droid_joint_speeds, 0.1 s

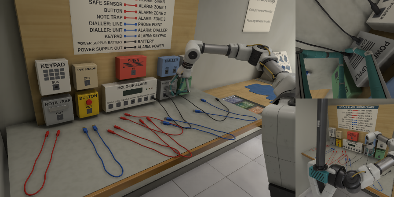R joints 127 44 -106 88 -89 79 -129, 713 -204 47, 34 -5 -94, 93 -13 35, 18, tips 0 -19 167, 12 0 198, -1 -14 190. Torso joints 178. Base. Camera -26 717 495, 67 -63 -39, -67 -74 5

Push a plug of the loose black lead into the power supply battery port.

[0.00, 0.00, 0.00, 0.01, 0.00, 0.00, 0.01, 0.92, 0.000, 0.000, 0.000, 0.000, 0.000, 0.000, 0.000, 0.000, 0.000, 0.000, 0.000, 0.000, 0.00]
